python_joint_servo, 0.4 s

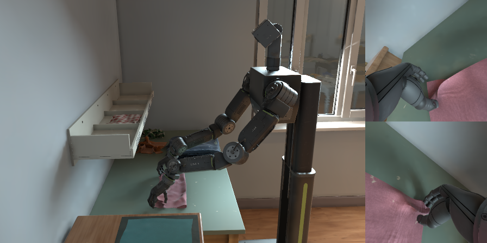R joints 28 5 -32 57 -10 -56 53, 593 -134 24, -3 1 -100, 94 -33 -3, 24, tips 13 21 104, 18 58 105, 3 58 105, -11 58 103, -23 60 92. L joints 35 9 -40 50 0 -51 54, 615 158 24, -4 -1 -100, -96 -29 4, 52, tips 12 -7 105, 18 -71 105, 3 -72 105, -11 -72 102, -23 -74 92. Torso joints 842. Base. Camera 527 1509 867, -3 -95 -31, -100 3 -2
right.servo_j([0.496, 0.082, -0.551, 0.987, -0.167, -0.970, 0.933])
right.gripper.move(0.024)
right.move_thumb(0.013, 0.021, 0.104)
right.move_index(0.018, 0.058, 0.105)
right.move_middle(0.003, 0.058, 0.105)
right.move_ring(-0.011, 0.058, 0.103)
right.move_little(-0.023, 0.060, 0.092)
left.servo_j([0.611, 0.158, -0.703, 0.867, 0.006, -0.889, 0.936])
left.gripper.move(0.052)
left.move_thumb(0.012, -0.007, 0.105)
left.move_index(0.018, -0.071, 0.105)
left.move_middle(0.003, -0.072, 0.105)
left.move_ring(-0.011, -0.072, 0.102)
left.move_little(-0.023, -0.074, 0.092)
torso.move(0.842)
base.move(0.000, 0.000, 0.000)

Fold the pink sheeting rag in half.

right.servo_j([0.450, 0.084, -0.578, 1.025, -0.326, -0.913, 1.054])
right.gripper.move(0.025)
right.move_ring(-0.010, 0.058, 0.103)
left.servo_j([0.536, 0.155, -0.732, 0.990, -0.237, -0.875, 1.128])
left.move_index(0.018, -0.072, 0.106)
left.move_middle(0.004, -0.072, 0.105)
left.move_little(-0.024, -0.073, 0.092)
